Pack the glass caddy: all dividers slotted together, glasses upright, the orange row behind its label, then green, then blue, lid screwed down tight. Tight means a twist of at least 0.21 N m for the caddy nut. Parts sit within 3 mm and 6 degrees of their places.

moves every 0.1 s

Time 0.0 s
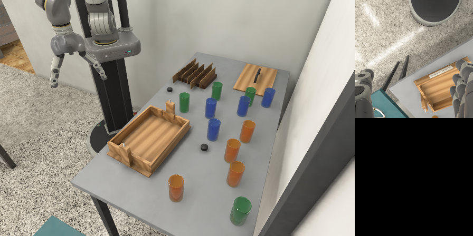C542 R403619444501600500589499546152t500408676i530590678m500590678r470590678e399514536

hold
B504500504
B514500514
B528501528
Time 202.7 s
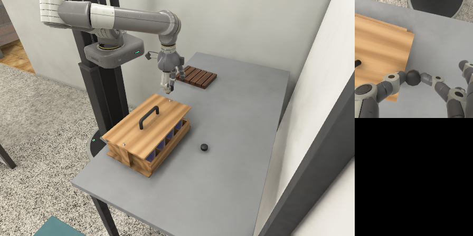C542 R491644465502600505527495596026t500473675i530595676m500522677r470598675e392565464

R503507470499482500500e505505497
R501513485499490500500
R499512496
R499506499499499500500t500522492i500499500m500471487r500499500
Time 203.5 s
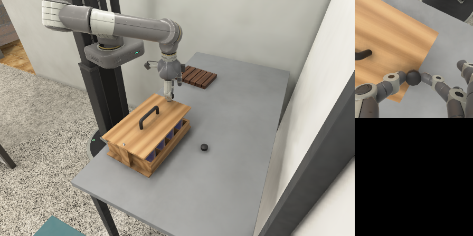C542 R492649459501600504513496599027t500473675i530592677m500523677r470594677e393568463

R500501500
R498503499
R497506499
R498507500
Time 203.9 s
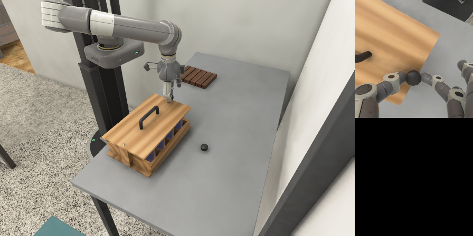C542 R491651459501600504513496599027t500473675i530593677m500523677r470594677e393568463

R500507501
Ri500501499m500485495
Rt500514496m500484494r500501499
Rt500516495m500480493
Rt500519494i500501500m500477491
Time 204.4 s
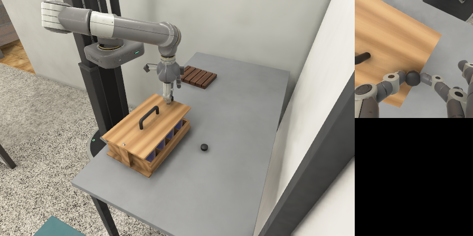C542 R491652459501600504513496599025t500473675i530594676m500521676r470594676e393569463

R501502501500503500500t500521493m500474489
R501501501500520500500e499503499
R501501501500537500500t500518494m500477491
R500501501500545500500t500516495m500479492e496506498
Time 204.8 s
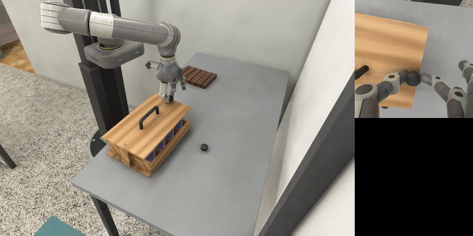C542 R491652459502600503549496587025t500473675i530595676m500522676r470595676e392569463

R500501500500547500500t500515495m500480493
R500501500500547500500m500481493e497507498
R500501500500547500500m500481493e497513496
R499501499500547500500t500513496m500482494e497515495
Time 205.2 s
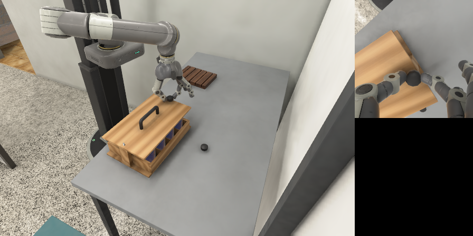C542 R491652459504600501594496534025t500474675i530595676m500522677r470595676e390573461

R499501499500547500500m500482494
R499501499500546500500t500512496m500482494e500506498
R499501499500547500500t500511497m500482494
R498501499501549500500m500483494e501507498
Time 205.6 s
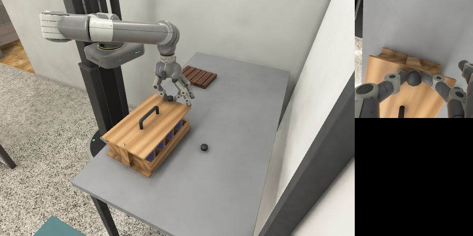C542 R492652459504600498593495464026t500475675i530595676m500524677r470595676e390576460

R498501499501549501500t500510497
R498501499500549501500t500509497e502508497
R497501499500549501500m500483495
R497501499500549500500e502509497
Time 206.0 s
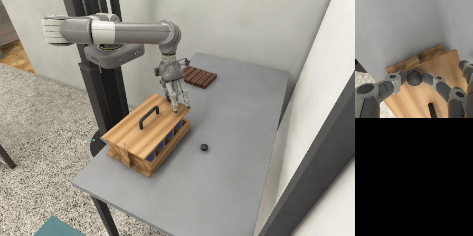C542 R492652458502600496544495410026t500475675i530595676m500524677r470595676e391580459

R497501499501544501500t500506498m500489497
R498502499503526501500t500501499m500497499
R499502499503504501500t500499500m500501500
R499502499502478501500t500498500m500502500e502499500
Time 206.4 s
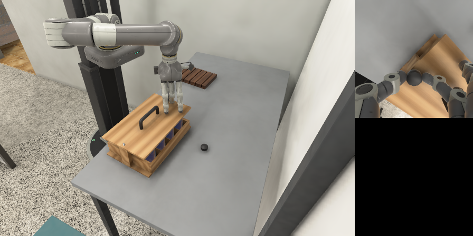C542 R492652458500600498516498401029t500474675i530595676m500526677r470595676e393582458

R499502499501458501500t500497500m500503500
R500501499500451500500t500498500e500492502
R500499500500452500500t500498500i500502499m500501500r500502499
R500500500500453500500e500491503
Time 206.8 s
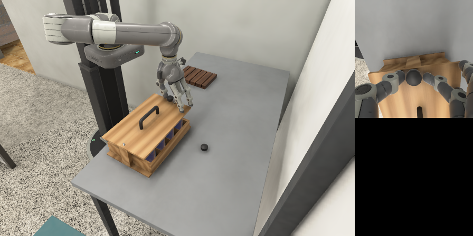C542 R492653458501600499580499440034t500471675i530595676m500528677r470595675e393578459

R500500500500453500500
R500499500500452500500t500499500i500506497r500506497e500493502
R500499500500452500500i500514492m500501500r500513493
R499500501500453500500t500499500i500517490r500519489e500494502
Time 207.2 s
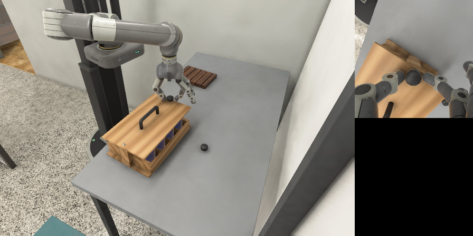C542 R492653458501600500600499510035t500470675i530605671m500528677r470605671e393574460

R500500501500453500500t500499500i500516490r500518489
R500500500500452500500t500499500i500513491r500514490e501495502
R500500500500453500500i500510492r500509493
R500500500500453500500i500507494e501494502
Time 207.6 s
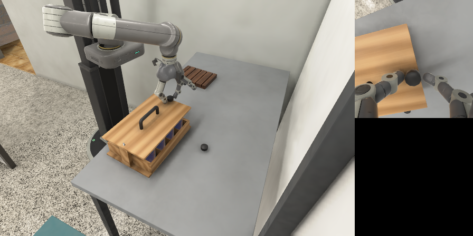C542 R492653459501600501568499574036t500469675i530621660m500529677r470623659e393572461

R500500500500453500500r500503497
R500501500500453500500e501496502
R500501500500453500500i500501499
R500500500500453500500i500501499e500497501
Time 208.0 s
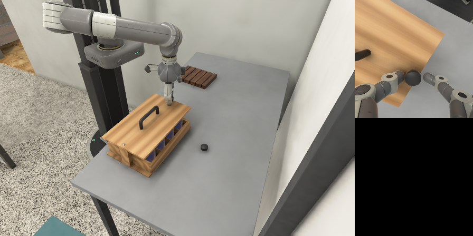C542 R491653459500600501501499600036t500469675i530624657m500529677r470624657e394569462

R500499499500453500500m500501501
R500500499500452500500t500504501m500496501e501497501
R501500500500452500500
R501500500500460500500t500504500m500495500e501497501
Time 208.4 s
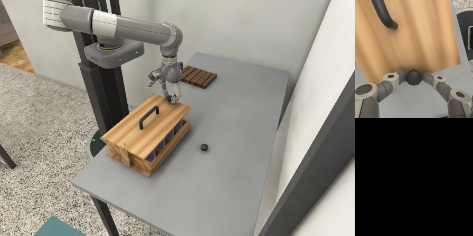C542 R491653458500600501441499580032t500471676i530624657m500527678r470624657e394568463

R500500500500479500500t500507498i500498502m500489497r500498502
Rt500512496i500494505m500480493r500493506
Rt500510497i500493506m500483494r500493506
Rt500507498i500492506m500489496r500492506
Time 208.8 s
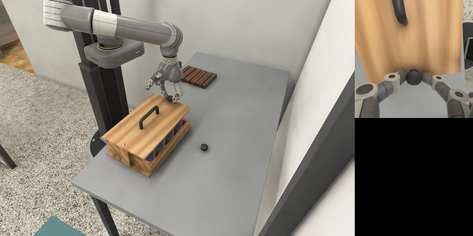C542 R491653458499600501427499568027t500473676i530619662m500524678r470618662e394567463

R500499500500508500500t500508498i500492506m500488496r500492506
R500499500500526500500t500505498i500492506m500492497r500492506e499502499
R500499500500541500500t500504499i500492505m500494498r500492505
R499499500500547500500t500505499i500492505m500493498r500492505e498504499
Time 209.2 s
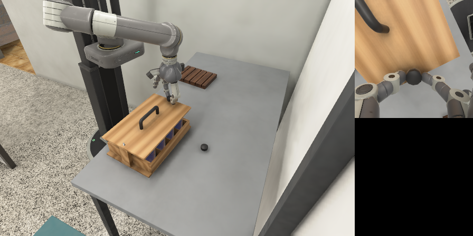C542 R492653458500600502464499593028t500473676i530609669m500524678r470608669e394568463

R499499500499548500500t500507498i500492505m500490497r500492505
R499499500500547500500t500509497i500492505m500488496r500492505e499505498
R500500500500547500500t500509497i500492504m500487496r500492504
R500500500500547500500i500493503m500488496e499506498
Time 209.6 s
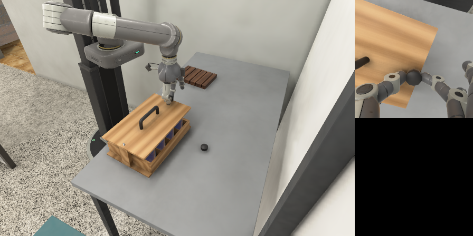C542 R492653458501600501535499594026t500474675i530599674m500523678r470599675e394570462

R500499500500547500500t500507498i500495502m500489497r500496502
R500499500500547500500i500497502r500497501e499506498
R500499501500547500500i500498501m500490497
R500499501500547500500t500506498e499507497
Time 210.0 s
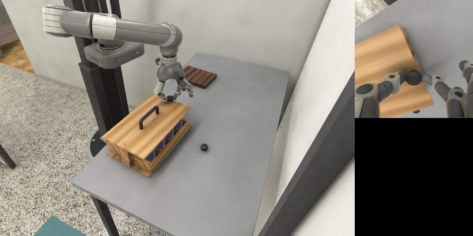C542 R492653458501600500588499547026t500473676i530595676m500523678r470595676e393572461

R500499501500547500500m500491497
R500499501500548500500m500492497e499508497
R500499500500549500500
R500500500500549500500
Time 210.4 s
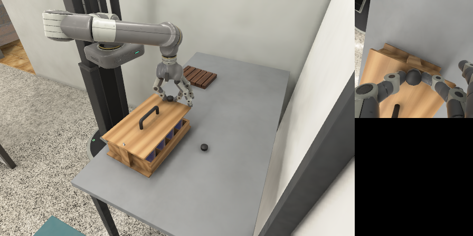C542 R492653458501600499597499474027t500473676i530595676m500523678r470595676e393575460

R500499501500548500500e499507498
R500499501500547500500t500507498m500490497
R500499500500548500500t500508498m500488497e499510497
R500499501500549500500m500488496
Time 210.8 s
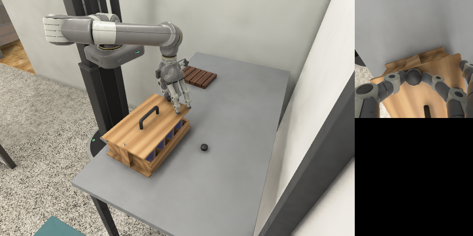C542 R491653458500600499554499416026t500474676i530595676m500523678r470595676e393579459

R500499501500550500500e499510497
R500499501500538500500t500504499m500495498
R500499501500518500500t500499500m500501500
R500499500500493500500t500498500m500501500
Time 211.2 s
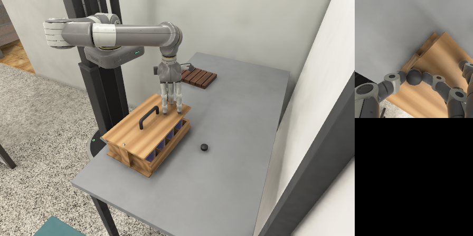C542 R491653458500600499514499401029t500473676i530595676m500525678r470595676e393582458

R501499500500468500500t500497500m500502500e500495501
R500499500500455500500t500496500m500503500
R500500500500452500500e499491503
R499500500500452500500i500507497m500503500r500507497
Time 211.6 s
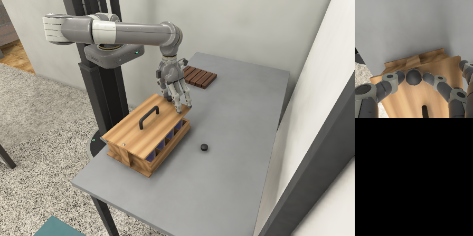C542 R492653458501600499572499431035t500469676i530595676m500528678r470595676e393578459

R499500500500452500500i500518490r500516491e500492503
R500499500500453500500i500520488r500517490
R500499500500453500500i500518488r500516490e501493502
R500500500500452500500i500513491r500512491
